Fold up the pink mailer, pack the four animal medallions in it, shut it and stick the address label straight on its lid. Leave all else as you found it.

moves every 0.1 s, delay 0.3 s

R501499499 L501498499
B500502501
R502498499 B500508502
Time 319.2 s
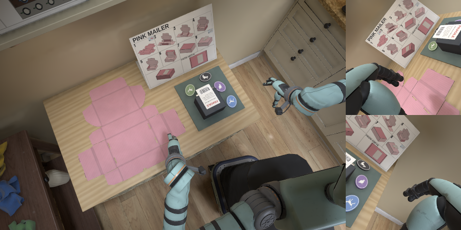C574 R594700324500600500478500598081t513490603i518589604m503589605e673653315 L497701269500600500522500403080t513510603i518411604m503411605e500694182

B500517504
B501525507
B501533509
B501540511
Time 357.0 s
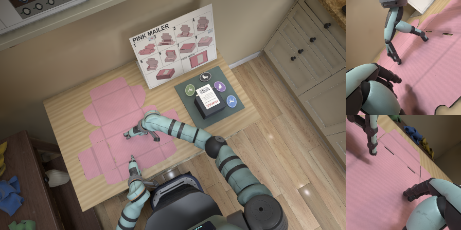C574 R449763293497600500402497480081t513491602i518589604m504590605e538711272 L450761256492598516541518411061t512511603i513411604m505463563e434739162

hold
Rm499498501 L500501500
L500502500
L500502500
L500501500
L500501499
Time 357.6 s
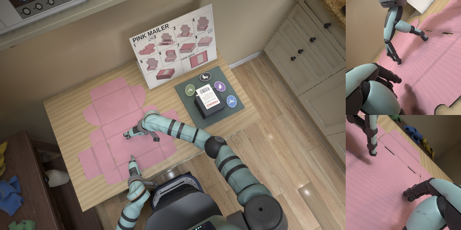C574 R449763293497600500402497480081t513491602i518589604m503589605e538710272 L450761256492598516541518411061t512511603i513411604m505463563e434739162

L500501499e496499501
L500501500
L500499500
Lt501500500
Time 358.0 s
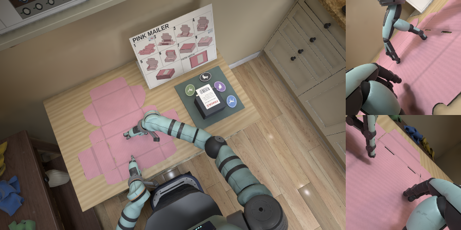C574 R449763293497600500402497480081t513491602i518589604m503590605e538710272 L450762256492598516541518411061t512511603i513411604m505463563e434739161

Rm500498501
Rt501503500
hold
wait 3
L500499501
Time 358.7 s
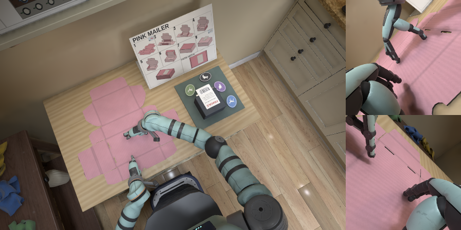C574 R449763293497600500402497480081t513491602i518589604m503590605e538711272 L450762256492598516541518411061t513511603i513411604m505463563e433738162

L499499502
L499500502t501499500
L499500502
hold
L499499501
L499500501
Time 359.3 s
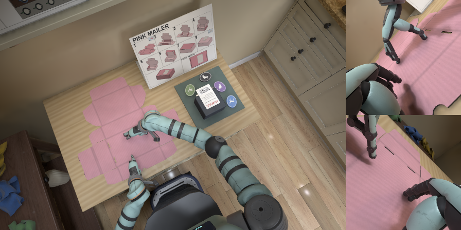C574 R449763293497600500402497480081t513491602i518589604m504590605e538711272 L450762257492598516541518411062t513512603i513411604m505463563e433738162

Lt500498500
hold
hold
hold
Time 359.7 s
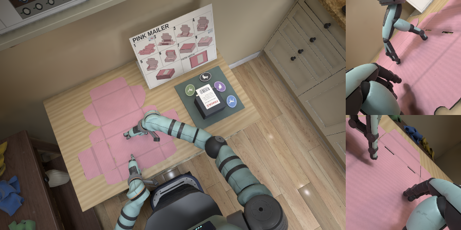C574 R449763293497600500402497480081t513491602i518589604m504590605e538711272 L449762257493598516541518411061t513511603i513411604m505463563e433738163

L499500500t500497500
Rm499497501 Lt500496501
Lt500496501
Lt500496501
hold
hold
hold
Rm500497501 L500500500
Lt499498500
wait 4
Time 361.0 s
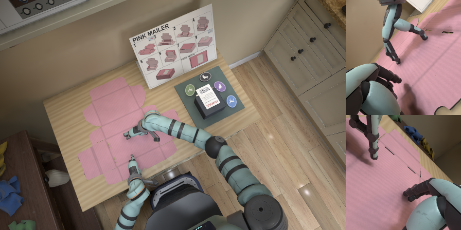C574 R449763293497600500402497480081t513491602i518589604m503590605e538711272 L449762257493598516541518411057t513507603i513411604m505463563e433738163

hold
Rm500496501
L499500501
L498500502
hold
L499500501
hold
L499500501
R500505499
hold
Lt500498500
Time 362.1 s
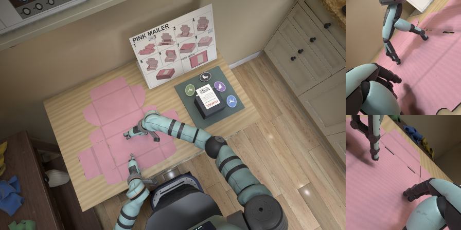C574 R449763293497600500402497480081t513491602i518589604m503590605e538711272 L449762258493598516541518411058t513508603i513411604m505463563e432738163

hold
hold
hold
hold
hold
hold
Rt502503500
hold
Rt502503501
hold
hold
hold
hold
Rm501498501
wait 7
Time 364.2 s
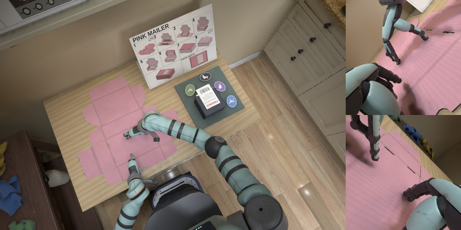C574 R449763293497600500402497480081t513491602i518589604m503589605e538711272 L449762258492598516541518411059t513508602i513411604m505463563e432738163

hold
Rm500498501
Lt499498500
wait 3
Rt502502500
L499500501
R501504499m500499501 L499500502
hold
R500505500
hold
L499499501
L498499501502500501500
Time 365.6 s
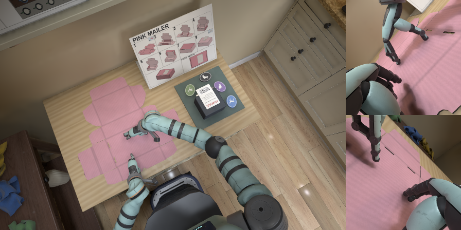C574 R449763293497600500402497480081t513491602i518589604m503590606e538711272 L449762258493598516541517411059t513509602i513411604m505463563e432738164

R501505499m500499500 L499498501503500501500
L499497500504500502500
L499497500505500502500t500498501
L500496500505500502500
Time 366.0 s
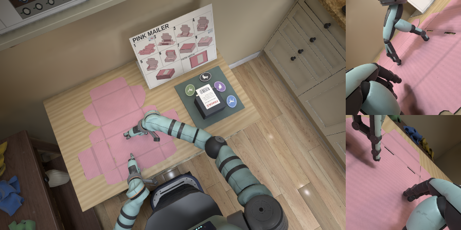C574 R449763293496600500402496480081t513491602i518589604m504590606e538711272 L449762259492598517541519411059t513508602i513411604m505463563e432738164

L501495500505500503500
R501504499 L500495500505500503500
L500495500505500502500t500501501
L500494500504500502500t500503500
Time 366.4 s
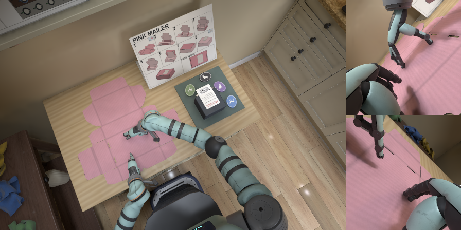C574 R449763293497600500402497480081t513491602i518589604m504590605e538711272 L449760259489597524541526412058t513508603i513411604m505463563e431738162

L500493500504500502500t500504500
L499492501504500502500
L499492501504500502500
L499492501504500501500
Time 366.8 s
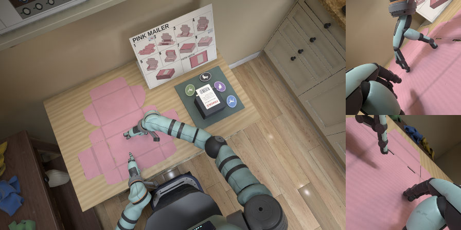C574 R449763293497600500402497480081t513491602i518589604m504590605e538711272 L448758259486594530540533415059t513509603i513411604m505463563e431738161

L499492501503500501500
L499493502502500501500
L500494502
L500496501501500500500
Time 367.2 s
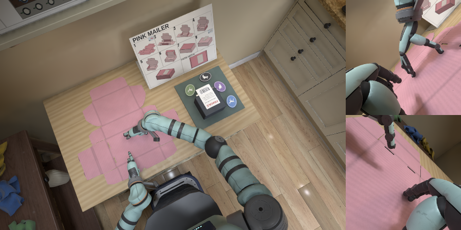C574 R449763293497600500402497480081t513491602i518589604m504590605e538711272 L448755260484592535539539417061t513511603i513411604m505463563e430738160

hold
hold
hold
hold
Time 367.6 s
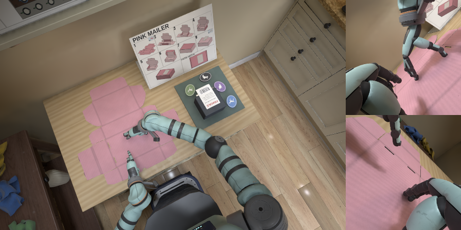C574 R449763293497600500402497480081t513491602i518589604m504590605e538711272 L448753261483591537539541417061t513511603i513411604m505463563e430738160

Rm499498501
L500498500
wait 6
Rm500498501
hold
hold
hold
hold
Rt502502500
hold
hold
hold
hold
Rt502503501
hold
hold
hold
hold
hold
R502503497
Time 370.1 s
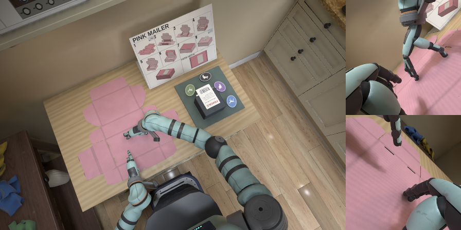C574 R449763293497600500402497480081t513492602i518589604m504590605e538711272 L448753261483591537539541417061t513511603i513411604m505463563e430738160

R503503494
R504503492
R505502490t504501500
R506502489
R507502489
R507502489
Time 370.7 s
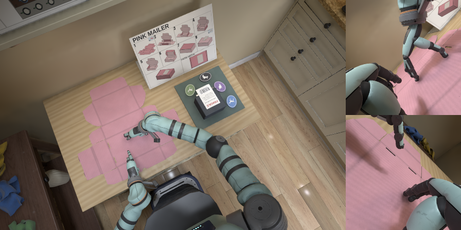C574 R450763292497600500402497480081t512493602i518589604m502590605e540711272 L447753261483591537539541417061t513511603i513411604m505463563e430738160

R507503489t503500500m502498501
R506503490
R506502489
R507503489m502497500
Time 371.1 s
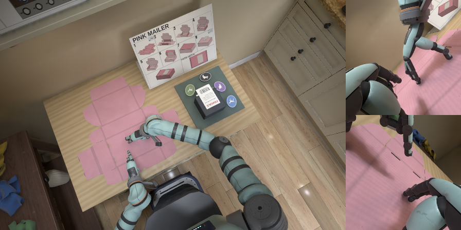C574 R452763288497600500402497480081t514493602i518589604m502590606e544713271 L447753261483591537539541417061t513511603i513411604m505463563e430738160

R507503489
R506503490
R506502491m501497500
R505502492
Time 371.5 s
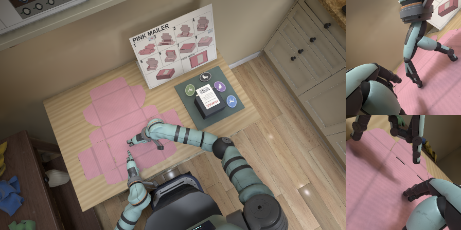C574 R454763284497600500402497480081t514493602i518589604m503590606e547715271 L447753261483591537539541417061t513511603i513411604m505463563e430738160

R504503493
hold
Rm500499501
Rm500500501
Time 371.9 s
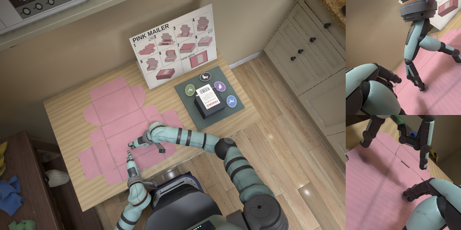C574 R456763281497600500402497480081t514493602i518589604m504589605e549716270 L447753261483591537539541417061t513511603i513411604m505463563e430738160

hold
hold
hold
Rm501501500
hold
hold
hold
hold
Rm500502500
hold
hold
hold
hold
Rm500503500
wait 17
R501494499 L493499499498502500500
R502486501m500501500 L484499499496503499500
R504482506500501500500t499498501m500499500 L479498499495504498500
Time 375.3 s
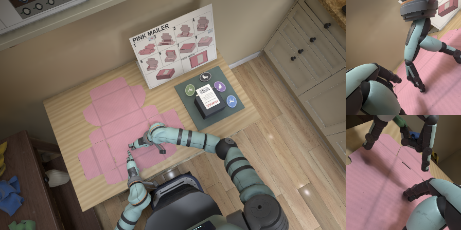C574 R456763280497600500402497480081t513493602i518589604m504590605e550717270 L448753261483591537539541417061t513511603i513411604m505463563e430738160

R508484511t497497501 L477496499494504498500
R514489517500502499500t497497501 L474496499494504498500e472485502
R520494522500503498500 L471497499493505498500
R524497524500504497500 L468499498492506498500
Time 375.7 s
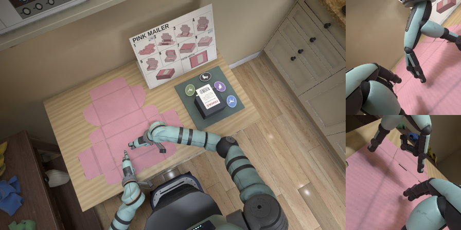C574 R457759281497600500402497480081t516493602i518589604m504591605e551715272 L442753261486593533536536414061t513511603i513411604m505463563e425735160

R525498526500504497500 L466499498492506497500
R526496527500504497500 L465497500492506497500
R527495528501504497500 L464495501491506497500
R527495528501504497500 L463497500491506497500
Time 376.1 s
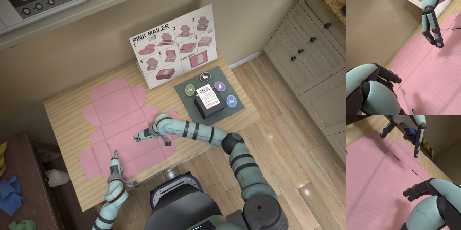C574 R465756290500600500401500484081t513489603i518589604m504590605e557712275 L429753260491597524530525408061t513511603i512411604m505463563e412728160

R527496528500504497500 L462500500492506497500
R526496528500504497500 L463502503493506498500
R524497528501504497500 L465503506494506499500
R522499529501503498500 L468502506494506500500
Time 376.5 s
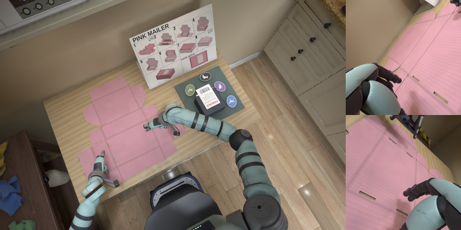C574 R476755302504600500401504491081t513490603i518589604m504590605e564708278 L413753260497599511522512403061t513511603i512411604m505463563e399716162

R520501529501502499500 L471501506494506500500
R518502529 L472502506494505499500
R517502528 L473502506495505499500
R515504523 L478504505496505500500
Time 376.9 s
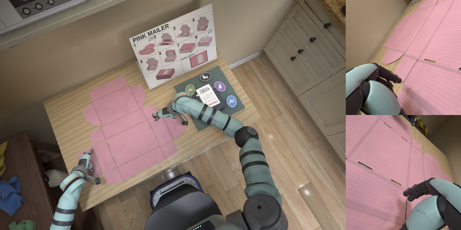C574 R487754315508600500400508496081t513490603i518589604m504590605e568705280 L397754263499600501513501401061t513511603i512411604m505463563e392707166

R512507518 L484508503497504500500
R508512510 L491512501
R505514504 L497513499499500501500
R502509500 L500508498
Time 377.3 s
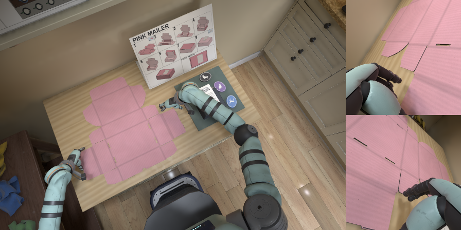C574 R494756327508600500400508497081t513490603i518589604m504590605e566703281 L386756265500600493505493400061t513511603i512411604m505463563e390702172

hold
hold
L501498499
hold
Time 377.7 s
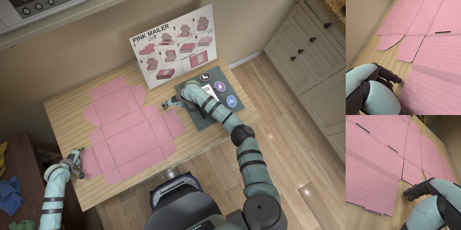C574 R496762330508600500400508497081t513490603i518589604m504590605e564704281 L383762266500600491503491400061t513511603i512411604m505463563e391704174

hold
L501498499
hold
L502498499
hold
L501498499
hold
R501499499 L501499499
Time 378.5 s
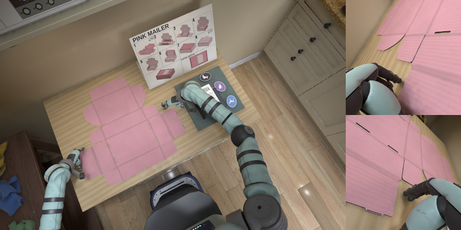C574 R496762330508600501400508497081t513490603i518589604m504590605e564704281 L383761265500600491503491400061t513511603i512411604m505463563e391704174

R501501499 L501501499
R501502499 L501502500
hold
L501499498
R502500497 L501499497
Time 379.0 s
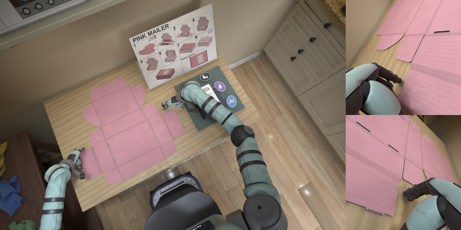C574 R496762330508600501400508497081t513490603i518589604m504590605e564704281 L383762265500600491503491400061t513511603i512411604m505463563e391704174

R503500496m500499500 L502499496
R504499495 L503499495
R504499493 L504499494
R505499492 L505499493
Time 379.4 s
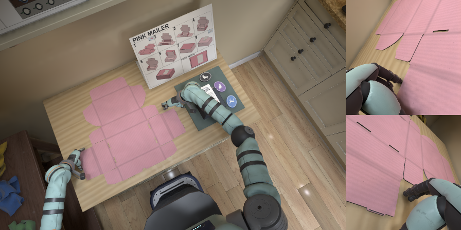C574 R496763330508600501400508497081t513490603i518589604m503591605e564705280 L383763265500600491503491400061t513511603i512411604m505463563e391704174

R505499491 L505499491
R506499489 L506500489i501500500
R507499488499500499500 L507500488
R507499488 L507499488
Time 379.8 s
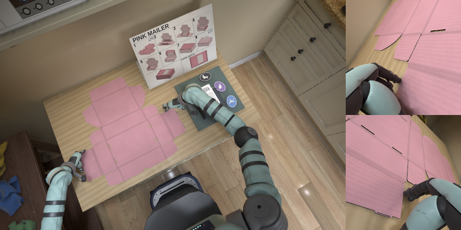C574 R498763327508600501400508497081t513490603i518589604m503590605e568705280 L385763262500600492503492400061t513511603i512411604m505463563e391705171

R507500487 L507499488
R507500487500500500500 L507500487
R507500487 L507499487
R507499488 L506499488
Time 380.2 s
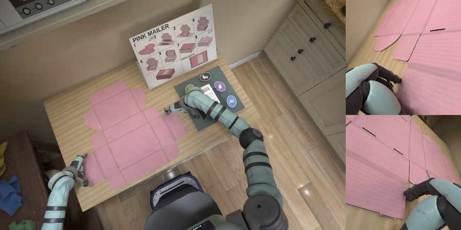C574 R500762323509600501400509497081t513490603i517590604m503590605e573707278 L387763257500600492503492400061t513511603i513412604m505463563e390704166

R506499490 L505499490
R504500492i501499501 L504499492
R503500494 L504499494
R503499496
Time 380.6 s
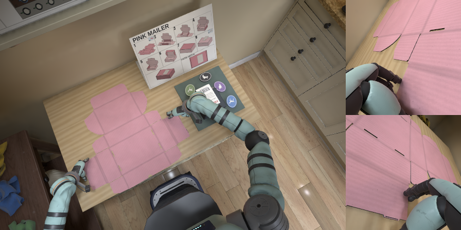C574 R503762317508600501400508497081t513490603i518590604m503590605e578708276 L390763252500600492503492400061t513511603i513412604m505463563e390704161

R502499497 L502500498
Li500498499
L501499499
Ri500501500
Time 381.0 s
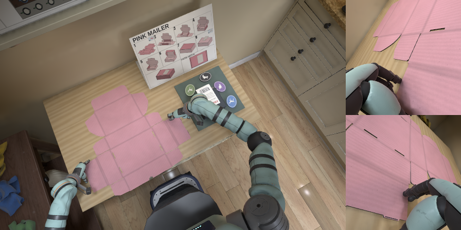C574 R504762315508600501400508497081t513490603i518588605m503590605e581708275 L391763250500600492503492400061t513511603i513412604m505463563e390704159

hold
R501496499m501500501 L501495499t500495501i500506501
R500489499i500501500 L501488499t500491500i500512496
R498483499 L503483499501500500500t500489496i500512492
R496482498m500500499 L507482498502499500500t500487490i500509489
R492485494500498501500 L514486495503498500500t500488487i500508489
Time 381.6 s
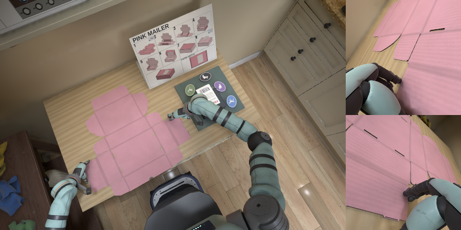C574 R504762315509600500400509497081t513490603i518589604m503590605e581708275 L391763250500600492503492400059t513510603i513414605m505463563e389703159

R487491489500497501500 L522491492505497501500t501489490i501510493
R481496485499497502500 L528494490507496501500t500494497i500499500
R478499483499496502500i500501500 L532495490507495501500t500494499i501506497m500500499
R476499481500496502500 L534495490508495501500t500497499i500503499m500501500
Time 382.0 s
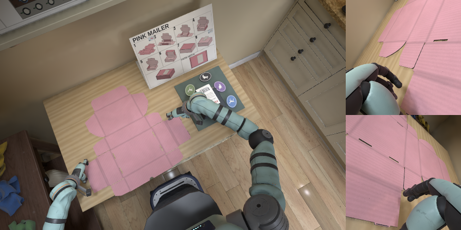C574 R502756314508600501400508496081t513490603i518589604m504589605e581705277 L394756249500600494505494400035t513494596i513429595m505463563e388701156

R474498480500496502500 L535496489508495501500t500496498i500501498
R473497480500496502500 L536497488508496501500t500498499i500501500
R474497480500495502500 L535496488509495501500t500492498i501510497m500500498
R474497479500495502500 L536496488509495501500t501485496i503518493m500500497
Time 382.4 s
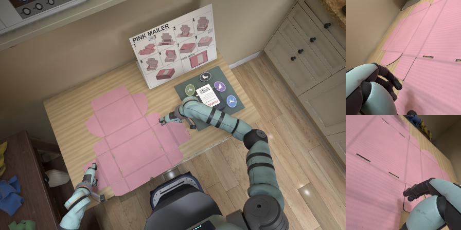C574 R492755307506600500401506491081t513490603i518589604m504590605e576707277 L407754246498600505512505401024t513486592i513436591m505463562e393706148

R473498479500496503500 L537496489509495501500t500501500i500499501m500499500
R473499479499496503500 L537498490509495502500
R475497481499495502500 L537501490509496502500i498490504m500500502
R476497483500496502500 L536505491508497502500m500500501
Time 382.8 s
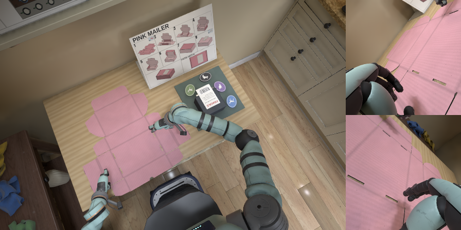C574 R480755299503600501401503484081t513490603i518589604m504590605e568709277 L422753241496598518519518404011t514478589i515445589m505464561e403717141

R476499484500496502500 L535506493508498502500
R477499484500496502500 L533507493508498502500
R478500484500496502500 L530507493507498502500
R482504486500497502500 L525508494506499502500
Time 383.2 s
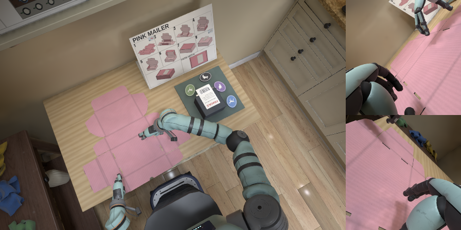C574 R468754291500600500403500477081t513490603i518589604m504590605e559710277 L438754237492595530525531408020t513483590i514438592m505463562e420728133

R487509490 L519512496505499502500
R491513493 L513516498e512502496
R494514496 L508517499501500500500e505501500
R497510497 L504513499e502500500
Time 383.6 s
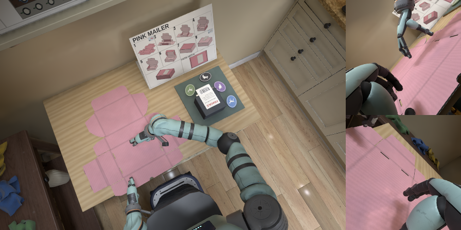C574 R458756284498600499404498472081t513490603i518589604m504590605e551711275 L451757235488591540526542413020t513484590i514438592m505463562e435732127

R500504498
R501500499
hold
hold
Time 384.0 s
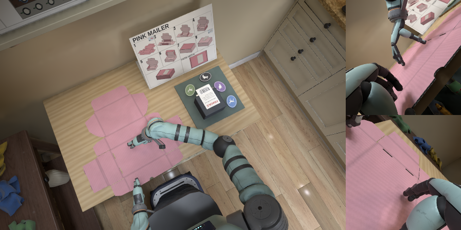C574 R455761282497600499404497472081t513490603i518589604m504590605e547713272 L454764234487590542526544414020t513484590i514438592m505463562e439732126

R501501499 L500499500
R500505499
R500507499
R501507500
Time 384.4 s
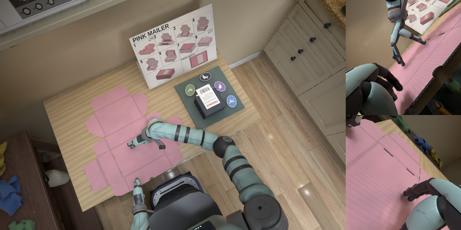C574 R455762282497600499404497472081t513490603i518589604m504590605e547714272 L454764234487590542526544414020t513484590i514438592m505463562e439732126

Rm499501501
R502505500
hold
R501505501
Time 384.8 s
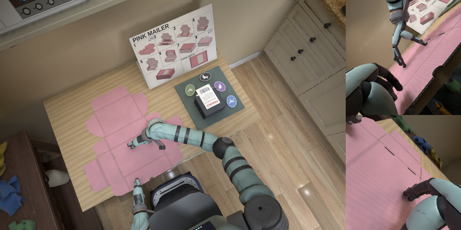C574 R455764282497600500404497472081t513488603i518589604m504589604e547714271 L455764234487590542526544414020t513484590i514438592m505463562e439732126

hold
Rt500502501
hold
L500500501
R501504500t501502501m500501501 L500501501501500501500
L499503502503500501500
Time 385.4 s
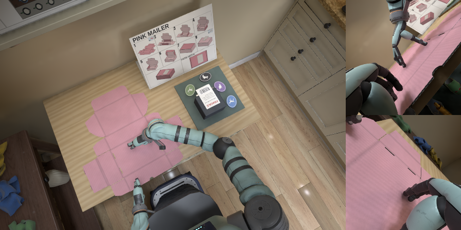C574 R455763282496600500404496472081t512489603i518589604m503590605e547714271 L455764234487590542526544414020t513484590i514438592m505463562e439732126

L498505503504500501500
L497505503503500501500
R501504500 L498504503503500501500
L497502505
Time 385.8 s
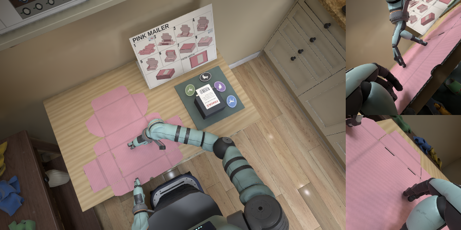C574 R455763282496600500404496472081t513489603i518589604m503590605e547714271 L454766235486588545526547415020t513484590i514438592m505463562e439732126

L496499508501500500500
L495498509
L495498507
L496497505
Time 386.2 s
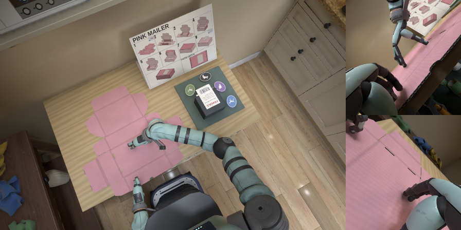C574 R455763282496600500404496472081t513489603i518589604m503590605e547714271 L453767237485586548525550417020t513484590i514438592m505463562e440733127

L498494503
R501503500 L499492502
L499491501499500499500
L498490502497500499500
